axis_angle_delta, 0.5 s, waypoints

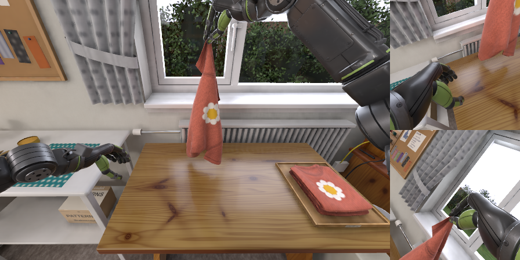R 654 -43 538, 54 39 -74, 61 43 67, 0, tips 15 40 125, 22 51 126, 8 51 126, -13 47 121, -28 49 109. L 477 246 163, 16 -41 -90, -99 0 -17, 50, tips 15 -14 124, 21 -79 125, 4 -80 125, -13 -80 122, -28 -82 109. Base. Head 0 32. Camera 112 1 538, 85 0 -52, 0 -100 0

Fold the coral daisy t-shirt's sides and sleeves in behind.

right position: -2.1 0.9 -5.9; rotation: -0.41 0.51 0.76 5.9; thumb: 0.5 4.2 -2.5; index: -0.3 -2.4 -1.3; middle: -0.4 -1.3 -0.7; ring: 0.0 0.0 0.0; little: 0.0 0.1 0.0
left position: 0.0 0.0 0.0; thumb: 0.0 0.0 0.0; index: 0.0 -0.1 0.0; middle: 0.0 0.0 0.0; ring: 0.0 0.0 0.0; little: 0.0 0.0 0.0
base: 0.0 0.0 0.0
